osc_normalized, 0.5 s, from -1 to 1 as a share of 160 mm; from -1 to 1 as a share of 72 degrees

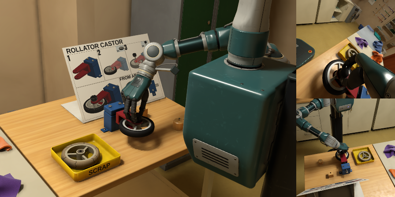R 479 -185 932, 0 -1 -100, -2 100 -1, 26, tips 13 25 124, 24 66 126, 6 66 125, -10 41 57, -21 41 52. Base. Camera -225 676 1538, 55 -71 -44, -78 -63 5

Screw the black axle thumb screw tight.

[0.002, 0.001, 0.000, 0.004, 0.002, -0.519, 0.79, 0.015, 0.166, -0.075, -0.012, -0.087, -0.032, -0.007, -0.086, -0.043, -0.006, 0.011, 0.002, -0.002, -0.002, 0.008, 0.000, 0.000, 0.000]
